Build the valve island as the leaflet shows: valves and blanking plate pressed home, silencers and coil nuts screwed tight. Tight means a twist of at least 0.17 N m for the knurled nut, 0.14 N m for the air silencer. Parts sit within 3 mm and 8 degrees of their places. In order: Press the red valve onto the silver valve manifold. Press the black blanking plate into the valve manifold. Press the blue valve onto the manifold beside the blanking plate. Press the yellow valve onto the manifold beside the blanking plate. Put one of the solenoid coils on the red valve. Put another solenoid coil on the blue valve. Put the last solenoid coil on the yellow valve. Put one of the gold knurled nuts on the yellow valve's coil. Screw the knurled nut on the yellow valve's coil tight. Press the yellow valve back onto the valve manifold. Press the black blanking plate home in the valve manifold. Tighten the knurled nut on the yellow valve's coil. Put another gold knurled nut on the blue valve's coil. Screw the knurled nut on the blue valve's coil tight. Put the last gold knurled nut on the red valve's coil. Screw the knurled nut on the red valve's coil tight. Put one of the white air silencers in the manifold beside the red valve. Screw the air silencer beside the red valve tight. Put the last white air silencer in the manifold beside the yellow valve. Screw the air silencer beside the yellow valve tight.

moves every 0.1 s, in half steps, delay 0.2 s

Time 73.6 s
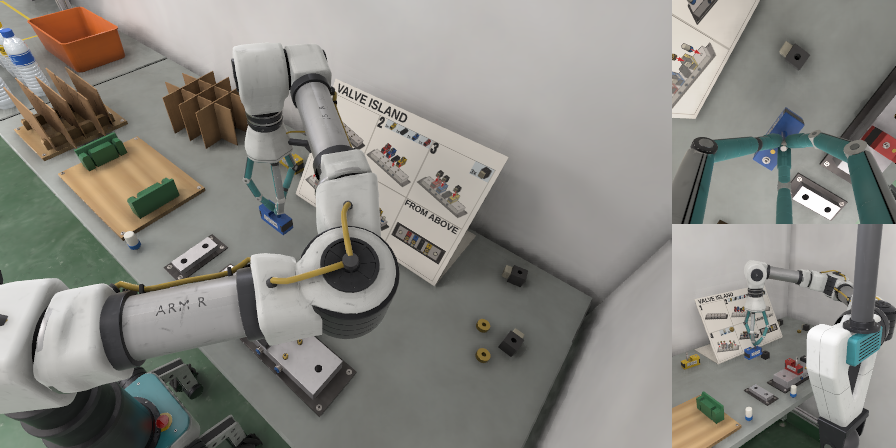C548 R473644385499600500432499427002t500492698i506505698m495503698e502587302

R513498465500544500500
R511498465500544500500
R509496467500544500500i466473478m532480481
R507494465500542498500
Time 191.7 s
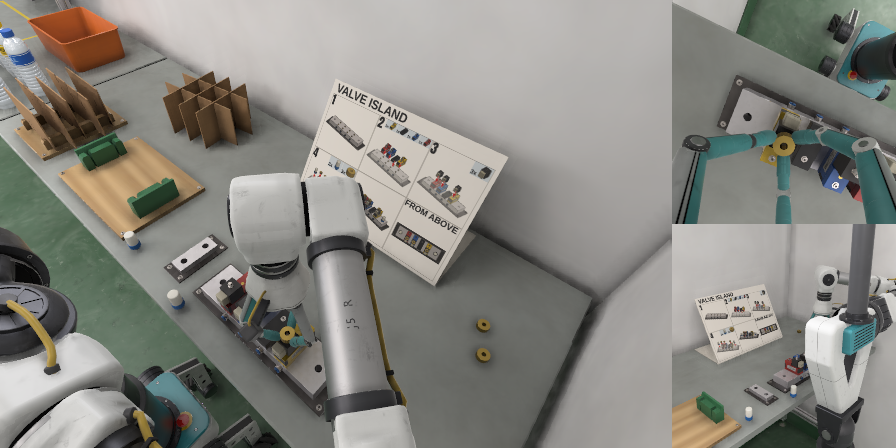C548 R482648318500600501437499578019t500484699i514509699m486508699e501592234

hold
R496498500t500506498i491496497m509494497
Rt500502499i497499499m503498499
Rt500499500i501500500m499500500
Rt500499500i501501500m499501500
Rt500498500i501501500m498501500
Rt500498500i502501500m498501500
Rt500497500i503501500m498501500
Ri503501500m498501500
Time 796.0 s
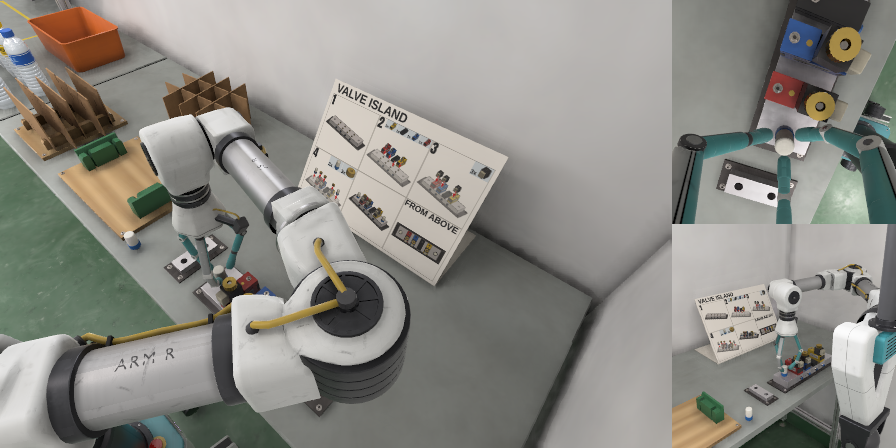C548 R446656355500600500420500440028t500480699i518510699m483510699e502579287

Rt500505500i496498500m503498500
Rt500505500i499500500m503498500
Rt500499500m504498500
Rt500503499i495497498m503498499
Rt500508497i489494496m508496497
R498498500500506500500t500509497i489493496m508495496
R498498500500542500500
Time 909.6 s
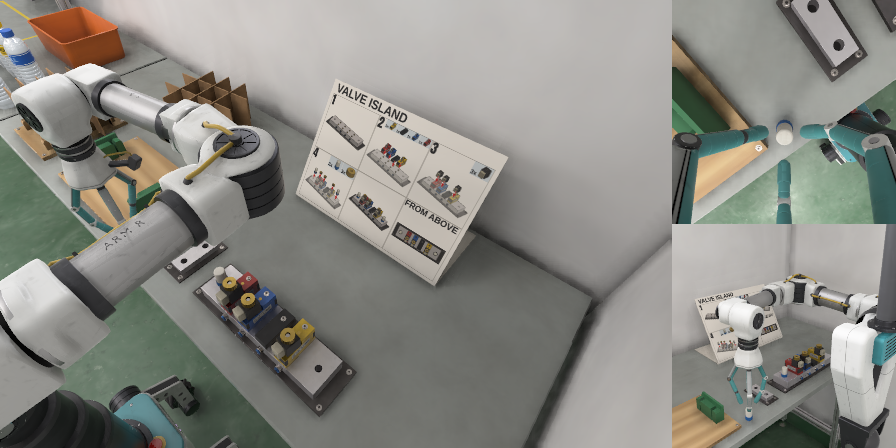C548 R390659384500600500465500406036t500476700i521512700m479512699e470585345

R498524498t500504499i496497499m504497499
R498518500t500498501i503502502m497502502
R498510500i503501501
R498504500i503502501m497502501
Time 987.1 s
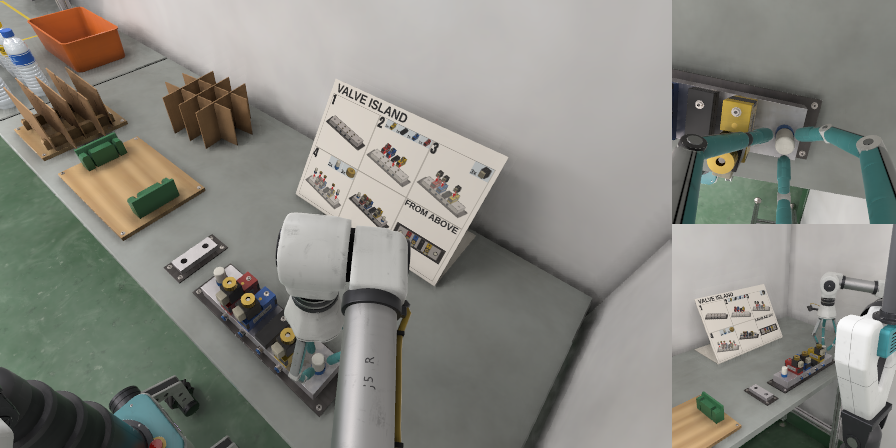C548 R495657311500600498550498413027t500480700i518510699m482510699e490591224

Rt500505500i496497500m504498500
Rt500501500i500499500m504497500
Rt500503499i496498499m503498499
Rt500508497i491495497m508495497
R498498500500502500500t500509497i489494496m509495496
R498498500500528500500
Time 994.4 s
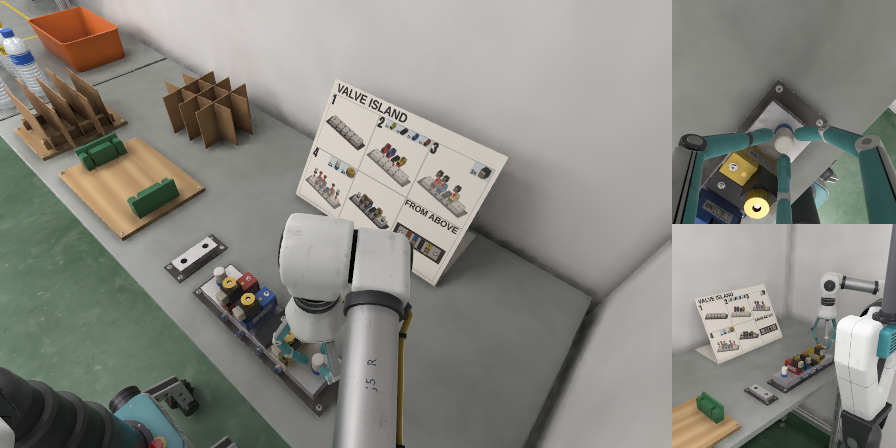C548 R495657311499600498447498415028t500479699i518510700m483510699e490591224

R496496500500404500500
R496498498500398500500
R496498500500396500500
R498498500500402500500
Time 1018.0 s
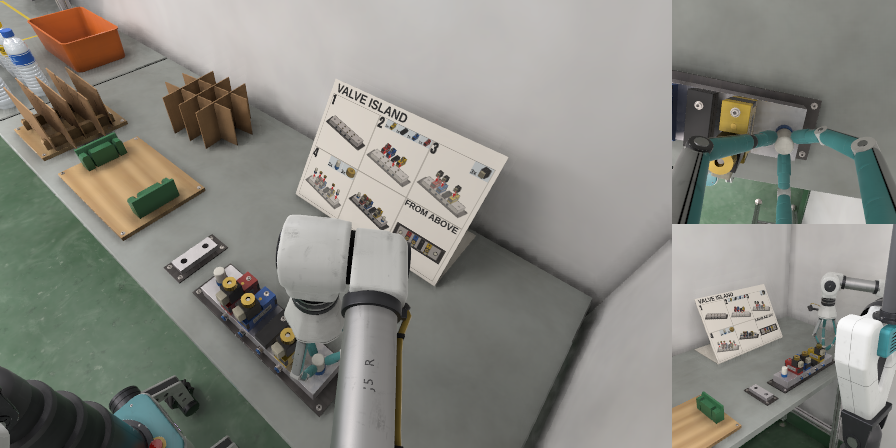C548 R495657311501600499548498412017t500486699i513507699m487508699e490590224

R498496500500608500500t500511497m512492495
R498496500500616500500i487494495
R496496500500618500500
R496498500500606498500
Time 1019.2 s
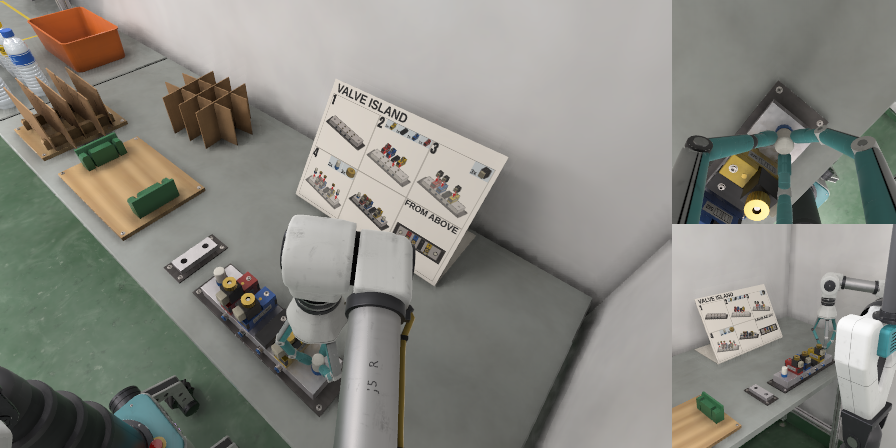C548 R495657311499600499446498416017t500485699i514507699m488508699e490591223

Rt500499500i501500500m499501500
Rt500498500i501501500m498501500
Rt500498500i502501500m498501500
R498498500t500497500i502502500m497501500
hold
Rt500498500m498501500
hold
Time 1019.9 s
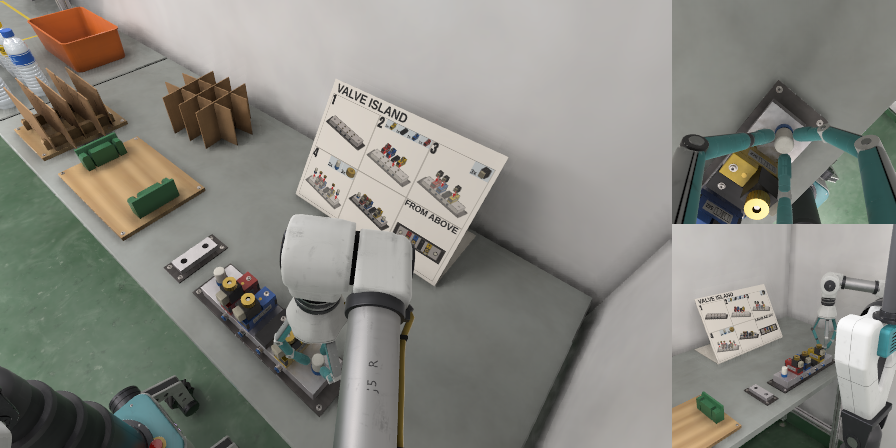C548 R495657311499600499447498416027t500480699i518509699m484510699e490591224

R496498500500490500500i500501500m499500500
R496498500500458498500
R496496500500424498500
R496496500500404500500
R496498500500398500500
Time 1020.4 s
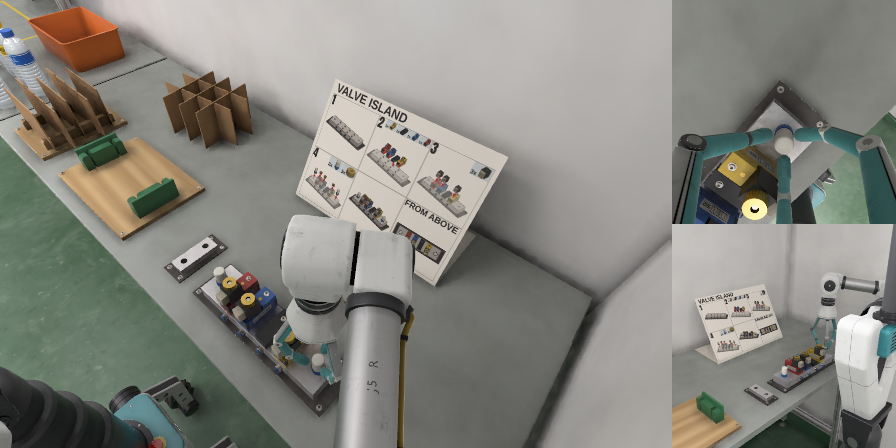C548 R495657311499600499459498409028t500479699i518510699m483510699e490591224

R498498500500396500500
R498498500500402500500
R496496500500422500500
R496498500500448500500
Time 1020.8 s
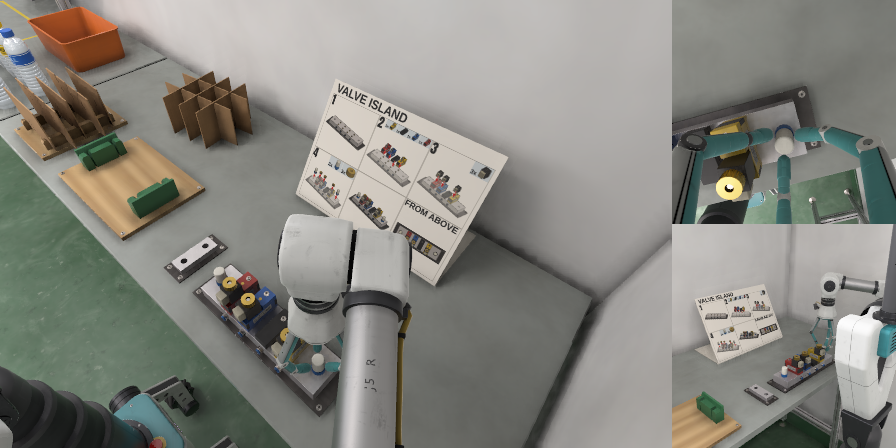C548 R495657311500600498520498402028t500479699i518510699m482510699e490591224

R496498500500472500500
hold
hold
hold
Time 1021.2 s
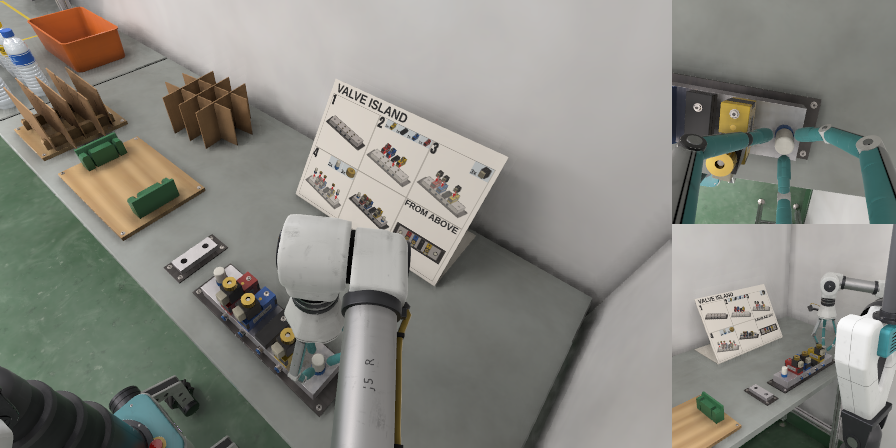C548 R495657311500600498549498413028t500479699i518510699m482510699e490591224

Rt500504500i497498500m503498500
Rt500505500i496498500m504498500
Rt500505500i496498500m504498500
Rt500505500i496498500m504498500
Rt500501500i501500500m504498500
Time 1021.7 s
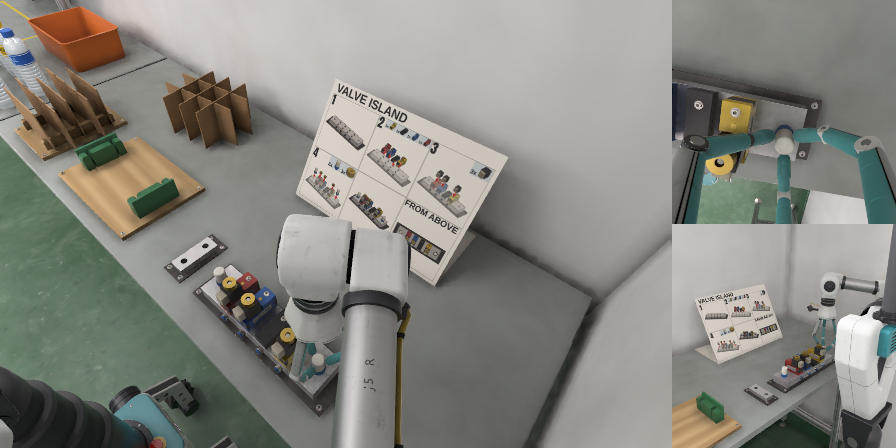C548 R495657311500600498550498413021t500484699i515509699m485508699e490591224

Rt500503499i496498499m503498499
Rt500507497i491494496m508495496
Rt500509497i488493496m510494496
R498496500500512500500t500507498i490494497m509495497
R498496500500548500500t500507498m509495497
R498496500500584498500
R498496500500608498500i490495496e497490494
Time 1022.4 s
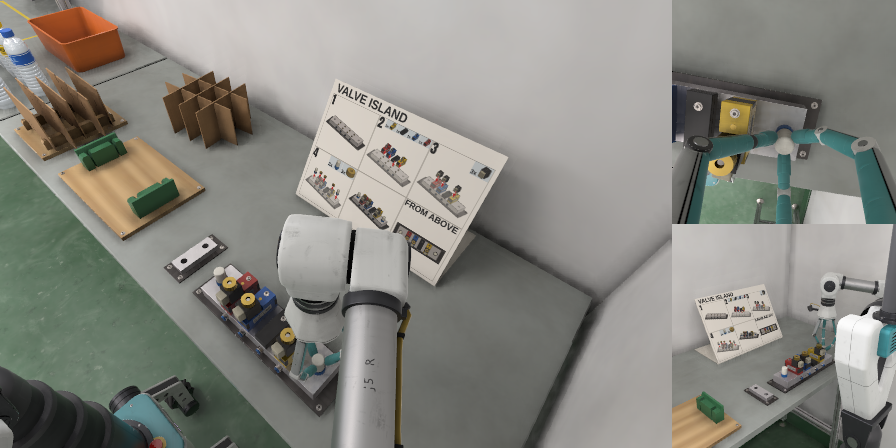C548 R495657311500600498541498409017t500485699i514507699m487508699e490591224

R498496500500616500500t500508497i489495496
R498496500500618500500m510494496
R498496500500606500500
R496494500500570500500i488494496
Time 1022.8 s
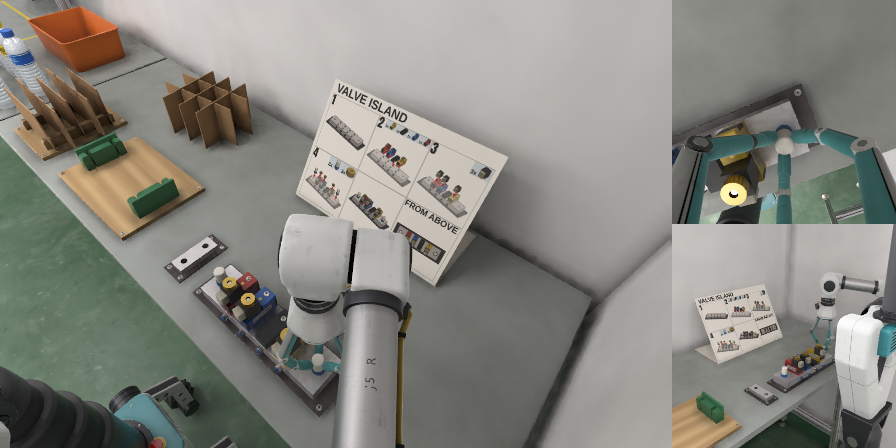C548 R495657311499600498475498403017t500486699i514508699m487508699e490590224

Rm510493496
hold
Rt500509497i487494495m511493496
hold
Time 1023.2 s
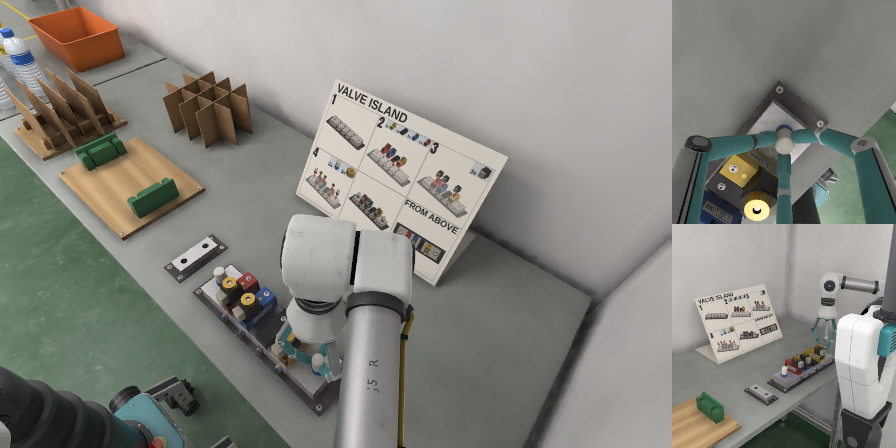C548 R495657311499600499447498416017t500486699i514508699m488507699e490591224

hold
Ri486494495m511493495
R496494498t500510497
R496492498m512492495
Ri485493494
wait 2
Rt500507498i491496497m508495497
Rt500502499i498499499m502499499
Rt500499500i501500500m499500500
R496494500t500499500i501501500m499501500
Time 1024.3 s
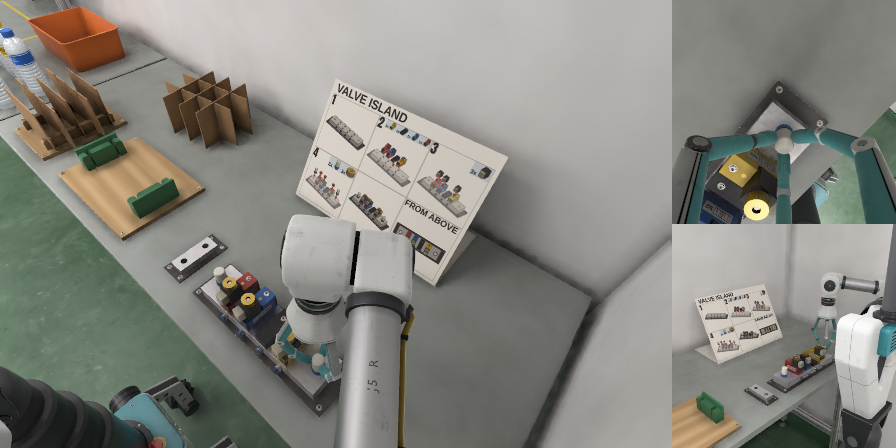C548 R495657311499600499447498415018t500485699i514507699m487507699e490590223

Rt500498500i501501500m498501500
Rt500498500i502501500m498502500
Rt500497500i502502500m497502500
hold
Ri501501500m498501500
hold
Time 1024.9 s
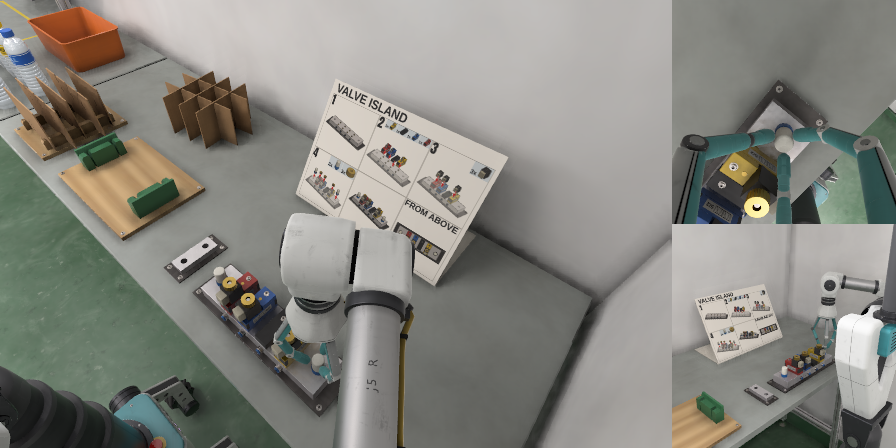C548 R495657311499600499447498415027t500480699i517510700m483510699e490590224

R498498500500490500500
R498498500500458500500
R498498500500424498500
R496498500500404498500t500499500
R496496500500398500500
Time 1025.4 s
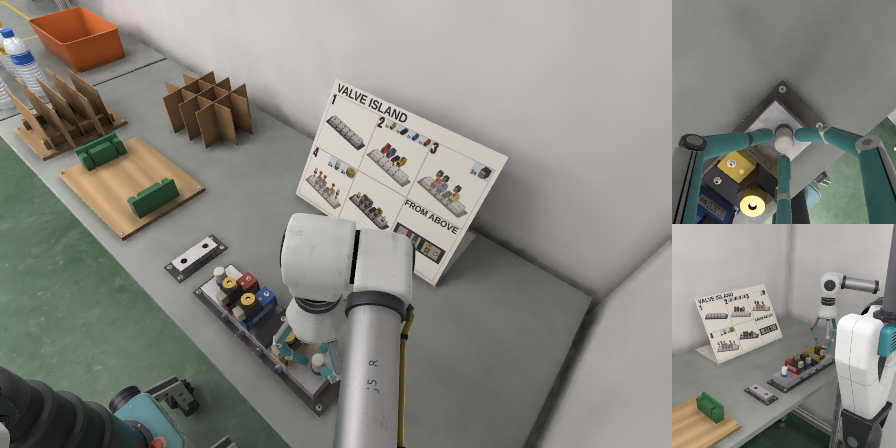C548 R495657311499600499466498406028t500480699i518510700m482510699e490591224

R496496500500396500500
R496496500500402500500
R496498500500422500500
R496496500500448500500
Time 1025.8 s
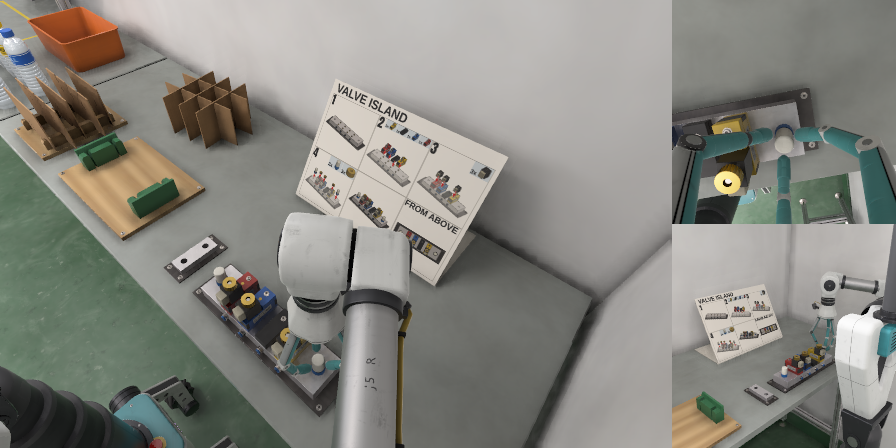C548 R495657311500600498528498404029t500479699i518510700m482510699e490591224

R498496500500472500500
hold
hold
R496498500
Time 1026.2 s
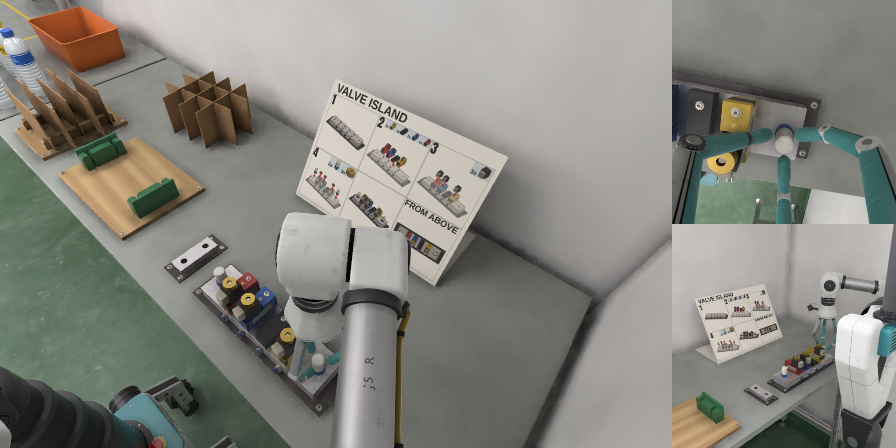C548 R495657311501600498550498413029t500479699i518510700m482510699e490591224

hold
hold
hold
R498500500
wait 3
Rt500501500i499499500m501500500
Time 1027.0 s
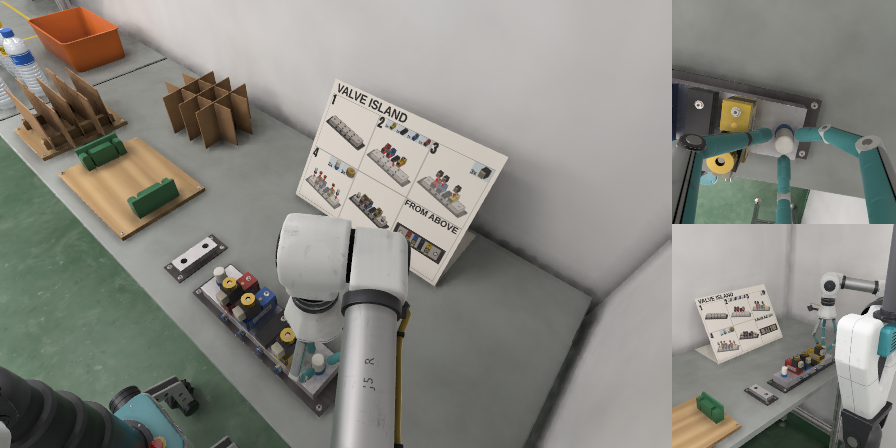C548 R495657311501600498550498413029t500479699i518510700m482510699e490591224

Rt500505500i495497500m504498500
hold
Rt500505500i495497500m504498500
Rt500505500i499500500m504498500
Rt500501500m504498500
Rt500503498i493496497m504497498
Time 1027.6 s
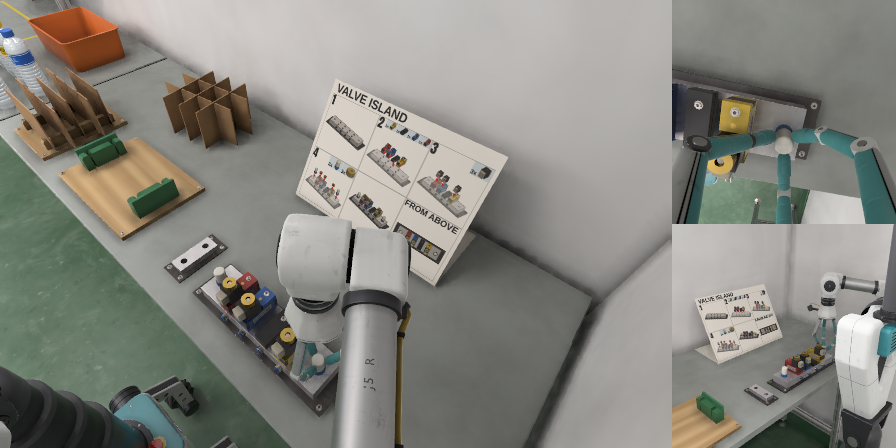C548 R495657311501600498550498413018t500484699i514508700m487508699e490591224

Rt500507497i487492495m509494496
R496498500500502500500t500508497
R496498500500530500500i489494496
R496498500500568500500
R498498500500600500500t500507498
R498498500500612500500
R498498500500616500500
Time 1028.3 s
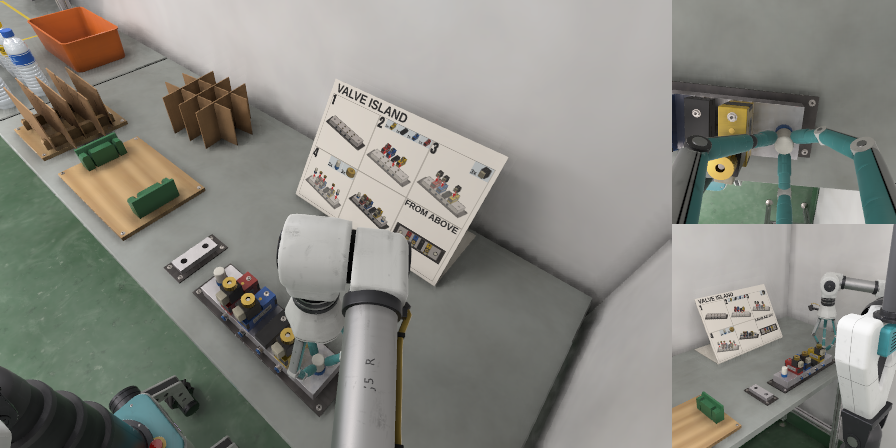C548 R495657311500600498527498404017t500485699i513507699m487508699e490591224

R498498500500616500500
R496498500500590500500i488498496m507491496
Ri487501497m505489497
Rt500508498i485503497m505486497
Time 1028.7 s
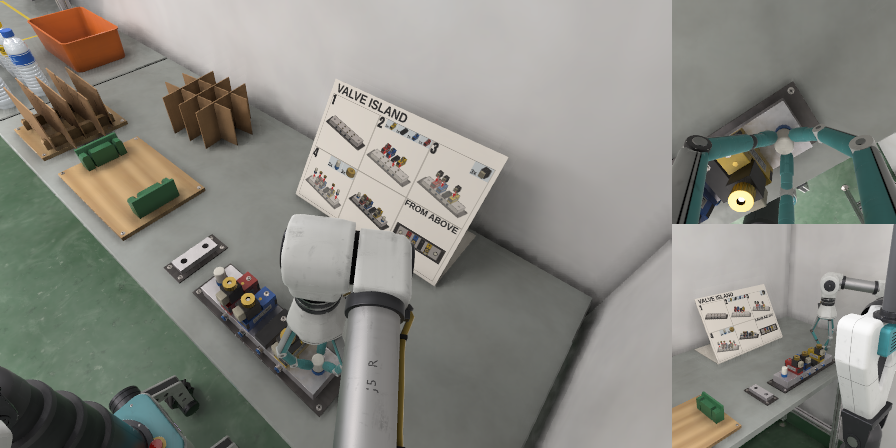C548 R495657311499600499459498409017t500485699i514503699m490511699e490591224

R496496500500504500500t500509497i483503496m505484496
R496498500500500500500t500510497i482503495m506483495
Rm506482495
hold
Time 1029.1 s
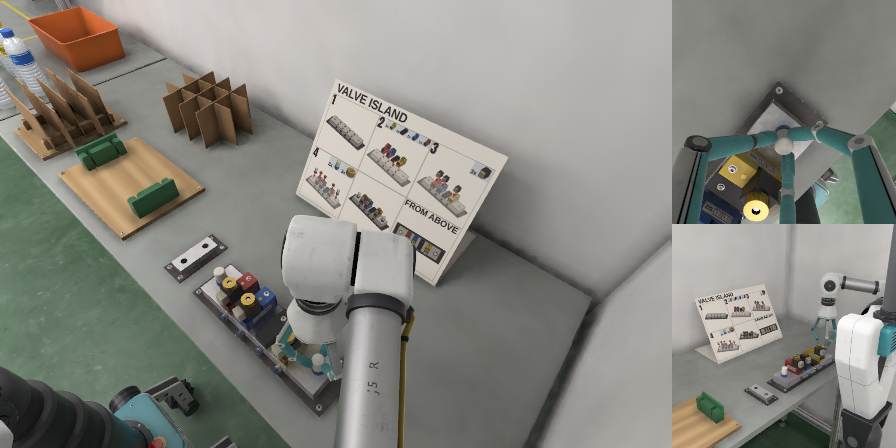C548 R495657311499600499446498416017t500485699i514503699m490511699e490591223

Ri483502496
hold
Rt500507498i489499497m507490497
Rt500503499i496499499m502496499
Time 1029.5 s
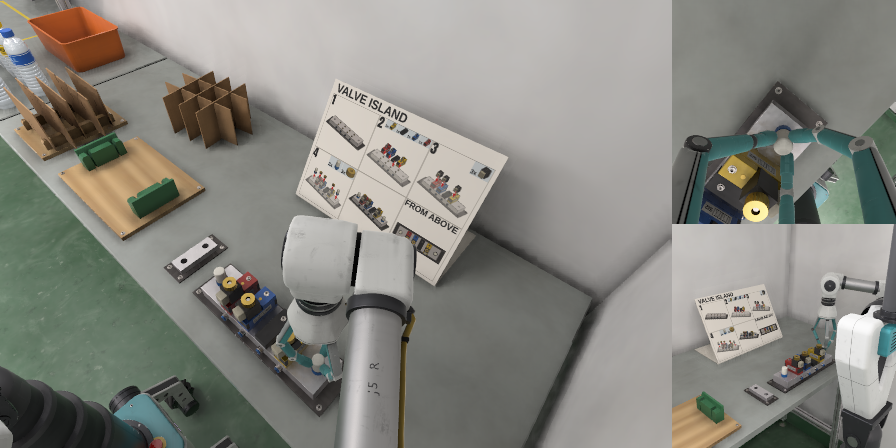C548 R495657311499600499447498415016t500485699i512506699m489510699e490591223

Rt500499500i501499500m499500500
Rt500499500i501500500m498500500
Rt500498500i501501500m498500500
Rt500498500i501501500m498501500
Rt500497500i502502499m497501500
R498496500t500499500m498501500
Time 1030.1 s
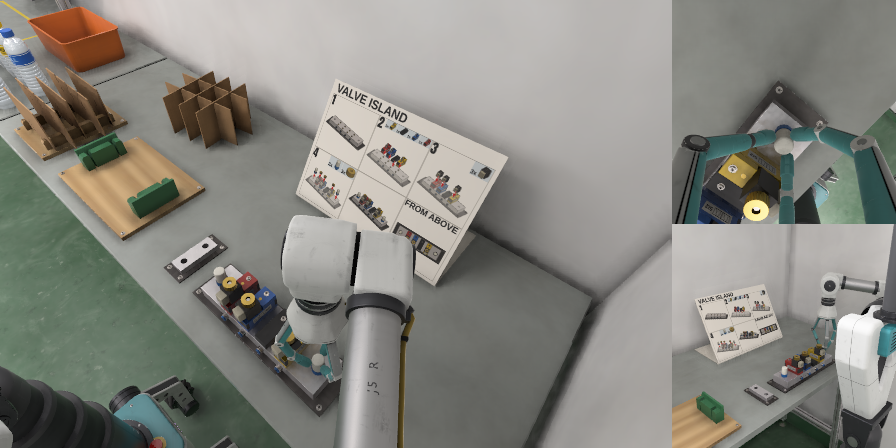C548 R495657311498600499447498415022t500482699i516506700m487512699e490591224

Rt500499500i502502500m498500500
Ri501502500m498499500
R498498500500494500500t500499500m498499500
R498498500500466500500i500502500m498499500
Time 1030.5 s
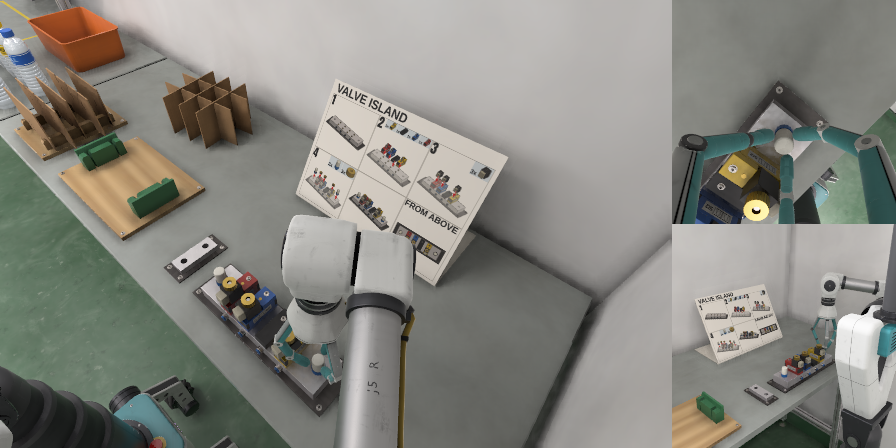C548 R495657311498600499447498415027t500480699i518509699m484512699e490591224

R496498500500436500500
R496496500500414500500m499499500
R496496500500406498500
R496496500500404500500
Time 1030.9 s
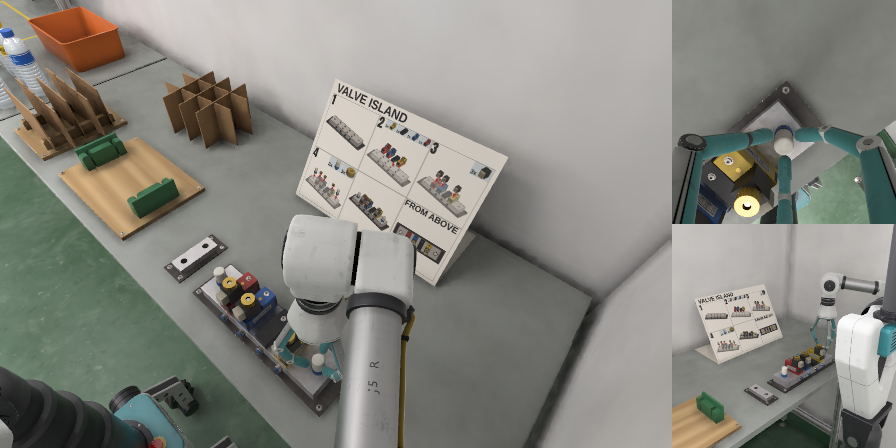C548 R495657311499600498476498403028t500480699i517510699m482511699e490592224

R496498500500406500500
R496498500500424500500t500499500
R498500500500444500500
R498498500500468500500
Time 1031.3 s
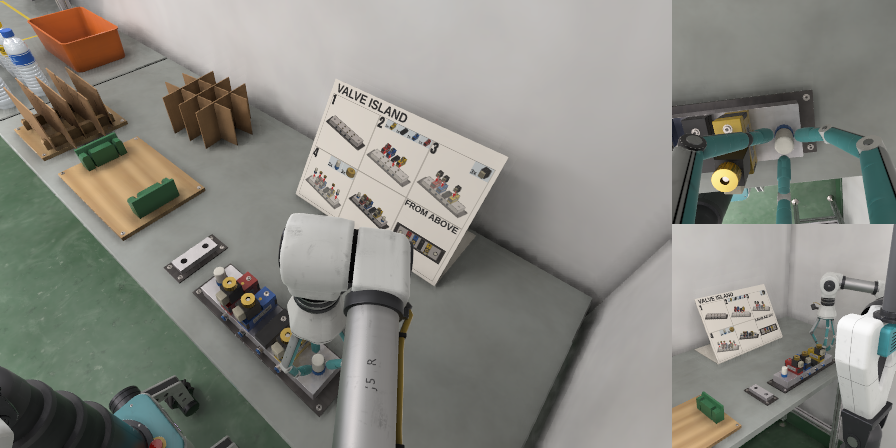C548 R495657311500600498531498405028t500479699i517510699m482510699e490592224

R498498500
hold
hold
R496500498502500500500t500502500i499499500m502499500
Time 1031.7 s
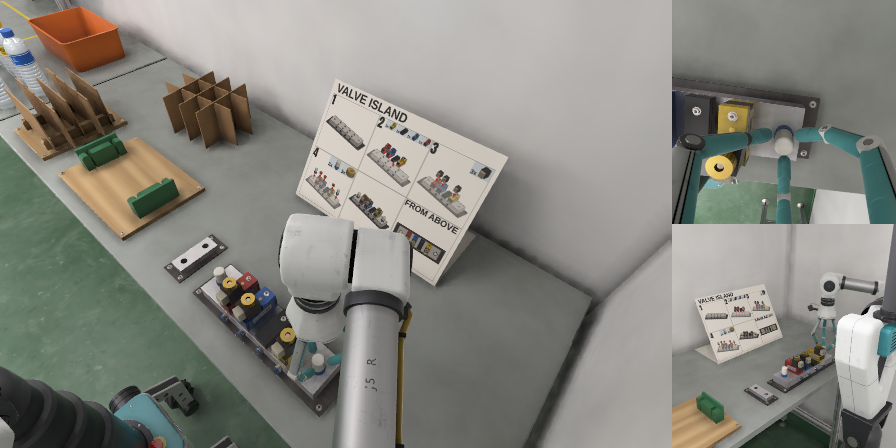C548 R495657311500600498544498410029t500479699i517510699m482510699e490592224

Rt500504500i497498500m504498500
hold
Rt500504500i497498500m504498500
Rt500504500i497498500m504498500
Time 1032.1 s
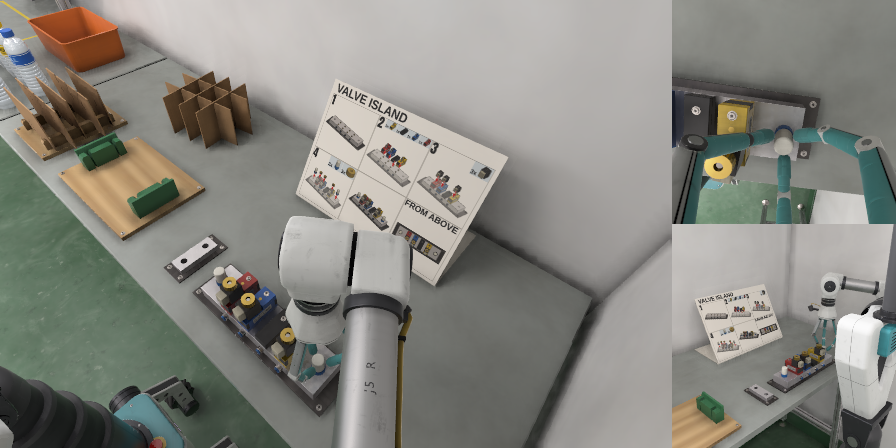C548 R495658311500600499544499410022t500482699i515509699m485509699e489591223

Rt500504500i497498500m504498500
Rt500503499i495497498m505497498
Rt500511496i485491494m515491494
Rt500519492i476486489m524485488
Rt500521492i474485488m527484487
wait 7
R498496500500504500500
R498496500500510500500
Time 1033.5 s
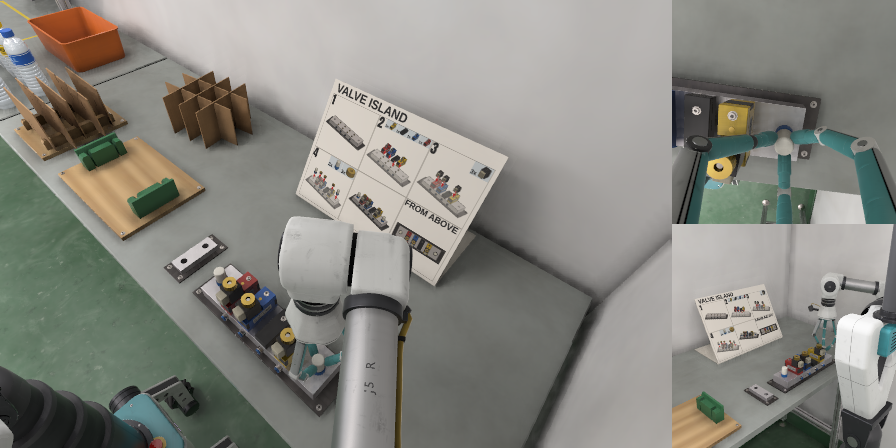C548 R495658311500600499544499410016t500486698i513507699m488507699e489591223

R498496500500514500500
R498496500500516498500
R498496500500516498500
R498496500500518500500t500517493i476489489m523485489
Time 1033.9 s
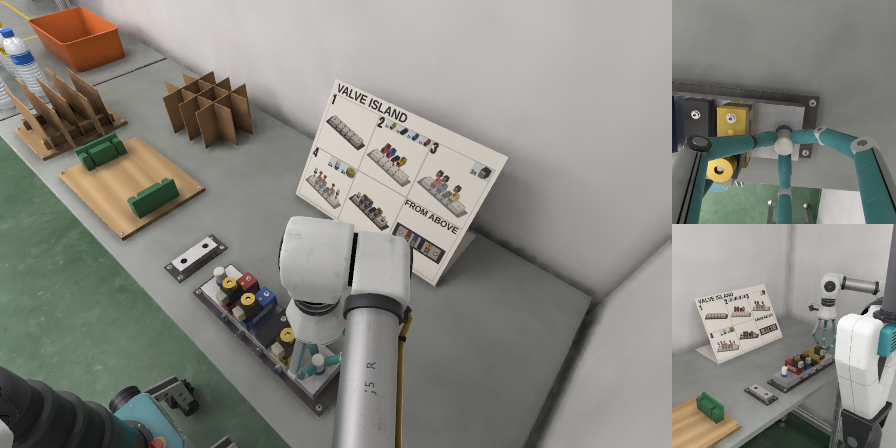C548 R495658311500600499538499407016t500486698i513506699m488508699e490591223

R498498500502518500500t500519493i473488488m525483488
R498498500502518500500i472488488m524482488
R498496500500514498500
Ri471489488m523481488
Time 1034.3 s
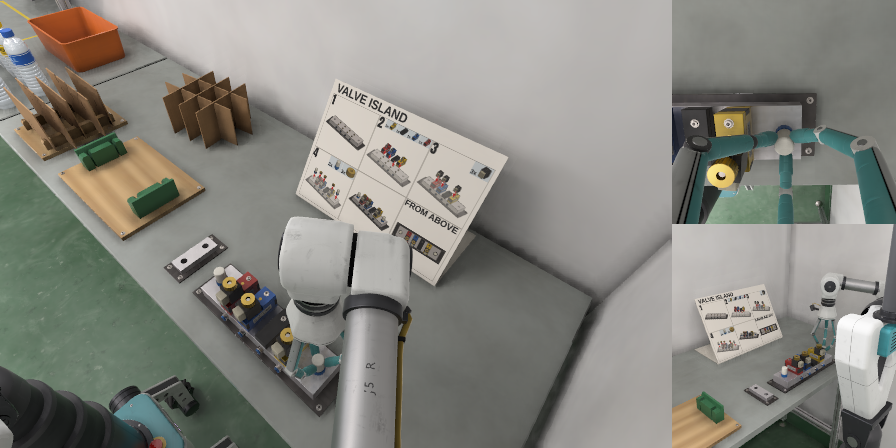C548 R495658311500600499528499404016t500486698i514506699m490509699e489591223

hold
hold
hold
Ri471490488m522480488
hold
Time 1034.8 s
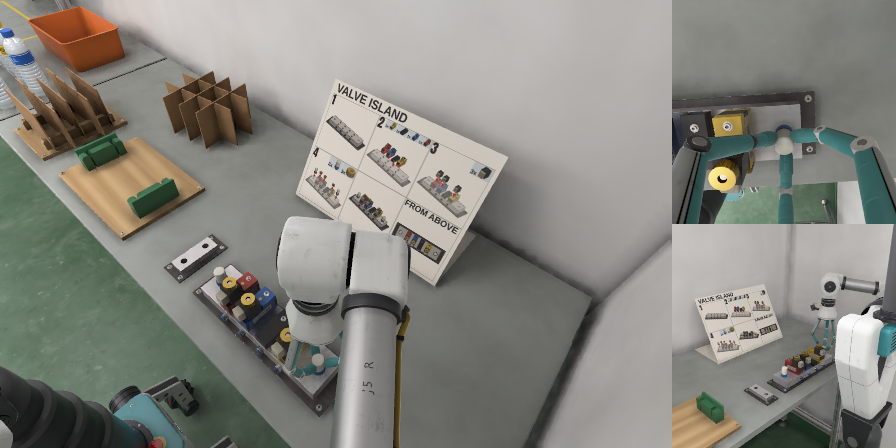C548 R495658311500600499525499403016t500486698i514506699m490509699e489592223

hold
Ri470491488m521479488
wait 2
R498498500500502500500
R498498500500506500500m521478487
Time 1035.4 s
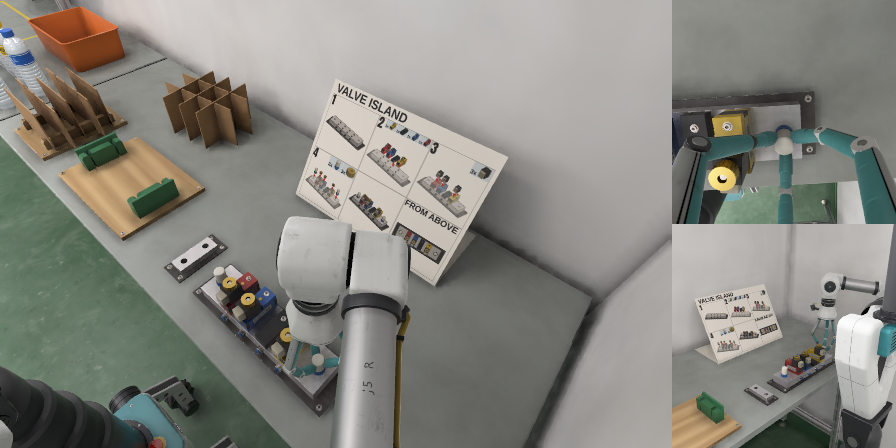C548 R495658311500600499525499403016t500486698i513507699m489509699e489592223

R496498500500508500500
R496498500500510500500
R496498500502508500500
Ri469492487m520477488
hold
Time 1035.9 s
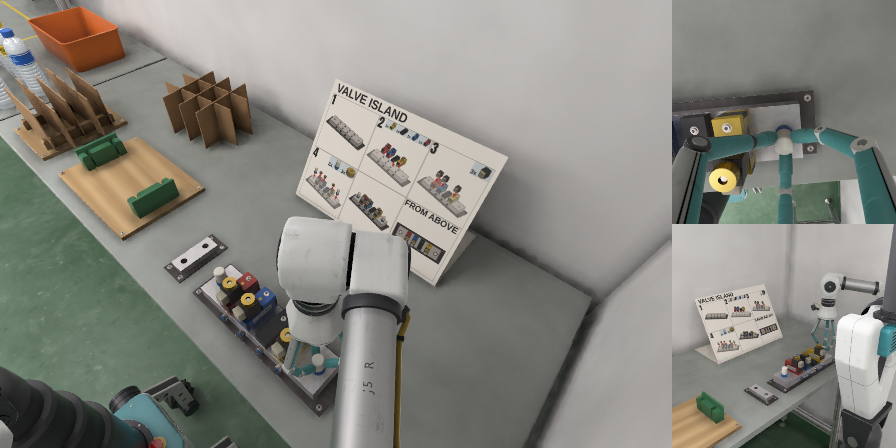C548 R495658311500600499520499402016t500486698i513506699m490508699e489591223

R496498500500502500500
hold
hold
hold
hold
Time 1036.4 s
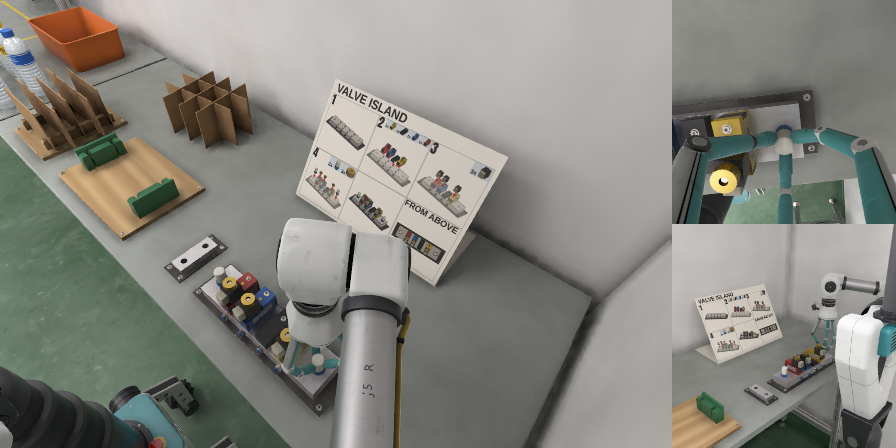C548 R495658311500600499519499402016t500486698i513507699m490508699e489591223

Rt501519493i469493487m519476488
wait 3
R498498500500504500500
R498498500500506500500
R498498500500508500500
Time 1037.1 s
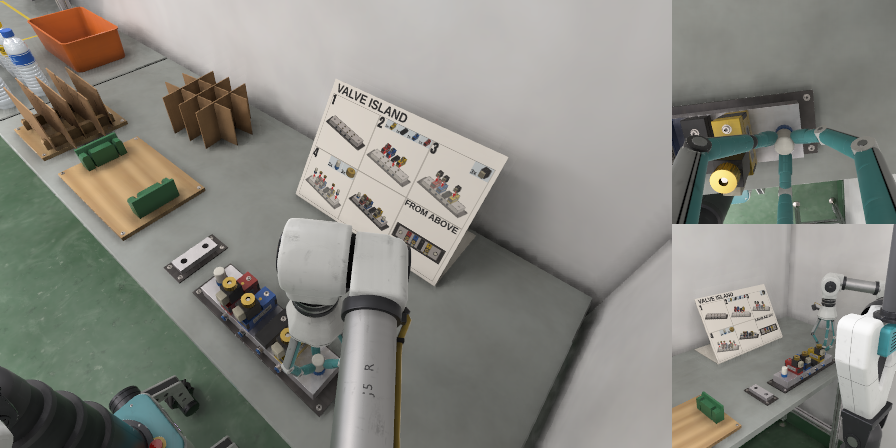C548 R495658311500600499519499402016t500486698i513507699m489508699e489591223

R496498500500508500500
Rt501519493i468494487m519475488
hold
hold
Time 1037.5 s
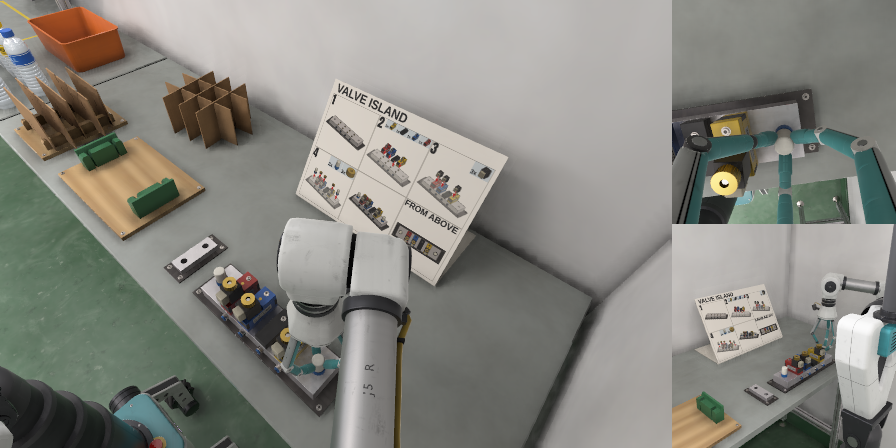C548 R495658311500600499515499401016t500486698i513507699m489508699e489591223

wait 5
Rt501519494m519474488
hold
Rt501511496i481495493m513487493
Rt500502499i497499499m502497499
Rt500499500i500501500m499500500
Rt500499500i501501500m499500500
R498498500t500498500i501501500m498500500
Rt500498500i501501500m498501500
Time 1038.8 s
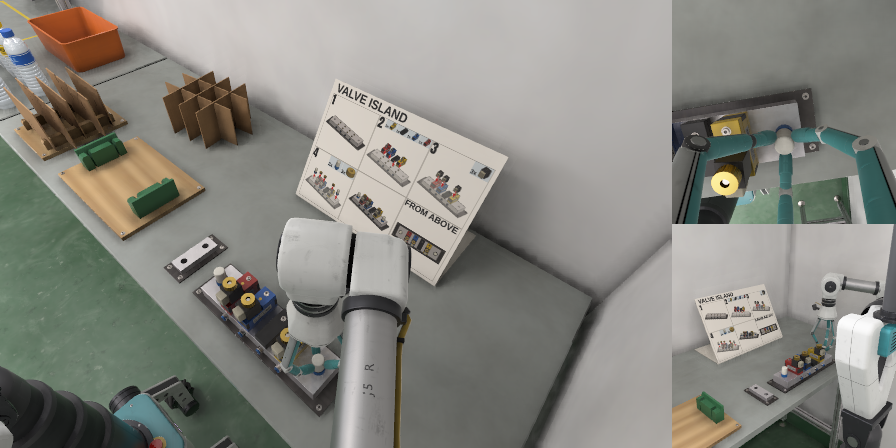C548 R495658311500600499515499401021t500483699i516508699m487509699e489591223

Rt500494500i504503500m493503500
hold
Rm495501500
Rt500499500i501501500
Rt500499501
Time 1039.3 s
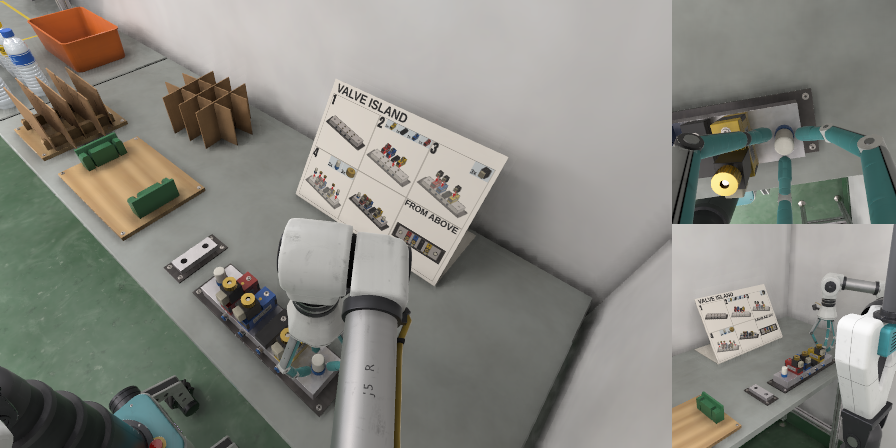C548 R495658311500600499514499401033t500477699i520511699m480512699e489591223

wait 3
R496492500
R496478500
R496462500
R496446500
R496434500
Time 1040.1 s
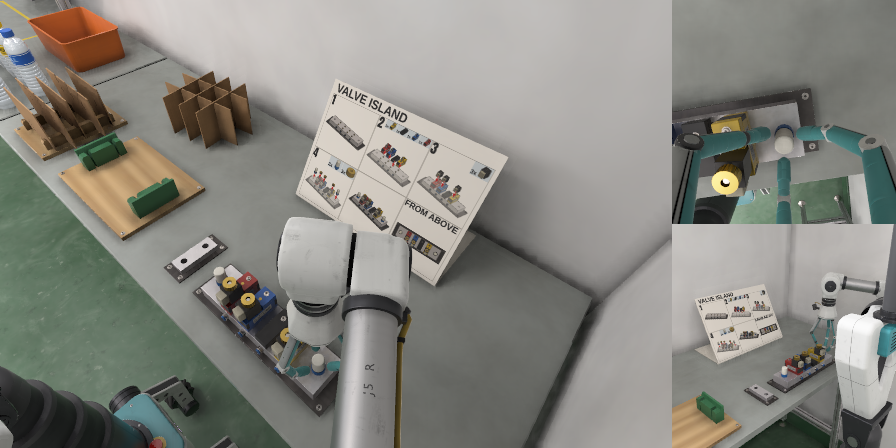C548 R495656311500600499514499401034t500476700i520511699m480511699e489591223

R492426503500496500500
R483422512500488500500
R468424525498478500500
R453428540498472500500e528508562
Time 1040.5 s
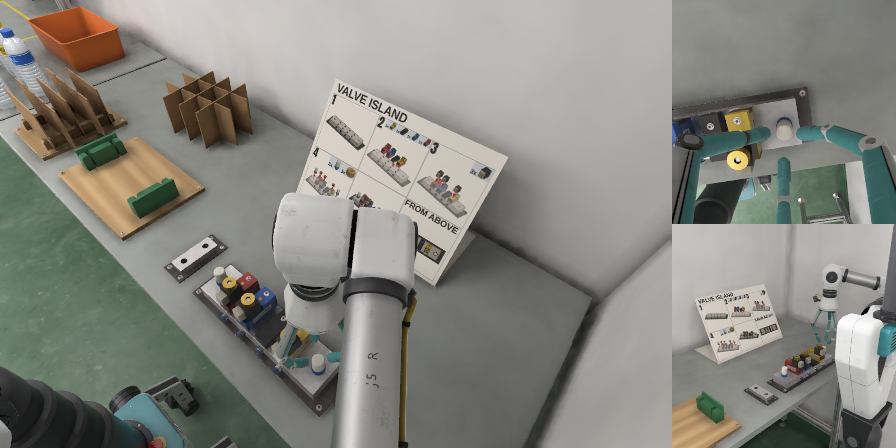C548 R495645311500600500516500401034t500476700i520511699m480511699e491590225

R439432556498468500500e533498577
R431438562500466500500e531482581
R429450563500466500500e529472578
R435464554500468500500e522468564
